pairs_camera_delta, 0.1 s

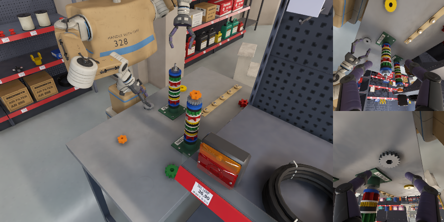R -103 -62 1152, 52 56 65, -23 -63 74, 75, tips 0 -46 146, 0 46 146. L 75 -335 1089, -6 98 21, 99 7 -7, 74, tips 0 46 146, 0 -45 147. Base. Camera 754, 1 -76 -65

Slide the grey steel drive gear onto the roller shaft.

R: position x=+0 y=+2 z=+3 rotation rx=+0.2 ry=+0.1 rz=-0.1 grip=+1 thumb thumb_x=+0 thumb_y=+0 thumb_z=+0 index index_x=+0 index_y=+0 index_z=+0 | L: position x=+0 y=+0 z=+0 thumb thumb_x=+0 thumb_y=+0 thumb_z=+0 index index_x=+0 index_y=+0 index_z=+0 | base forward=+0 left=+0 turn_left=+0.0
